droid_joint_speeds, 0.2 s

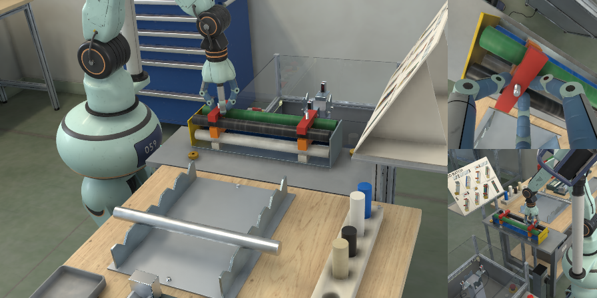R joints -2 9 128 -1 40 4, 353 13 1016, -2 -1 -100, 100 -1 -2, 24, tips 0 -25 147, 14 11 145, -14 11 144. Torso joints 312. Base. Camera 1012 -1211 1687, -41 76 -50, 90 42 -11

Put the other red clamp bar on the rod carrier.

[-0.01, 0.02, 0.01, 0.00, -0.04, 0.01, 0.93, 0.000, -0.042, 0.015, 0.018, 0.019, 0.009, -0.018, 0.017, 0.010, 0.000, 0.000, 0.000, 0.00]
